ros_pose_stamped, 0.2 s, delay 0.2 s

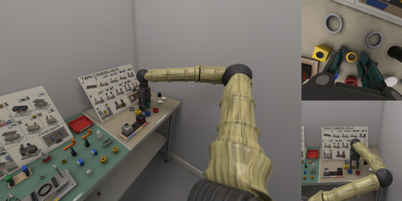R 673 -490 21, -1 0 -100, 19 -98 0, 44. Base. Head -41 31. Camera 118 -61 491, 64 -57 -51, -66 -75 0
pose: {position: {x: 0.6728, y: -0.4896, z: 0.0213}, orientation: {x: 0.996, y: 0.093, z: -0.005, w: 0.000}}
gripper: {position: 0.0437}
base: {forward: 0.0000, left: 0.0000, turn_left: 0.000}
head: {pan: -0.723, tilt: 0.536}

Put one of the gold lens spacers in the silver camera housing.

pose: {position: {x: 0.6724, y: -0.4892, z: 0.0199}, orientation: {x: 0.996, y: 0.093, z: -0.002, w: 0.003}}
gripper: {position: 0.0237}
head: {pan: -0.722, tilt: 0.537}
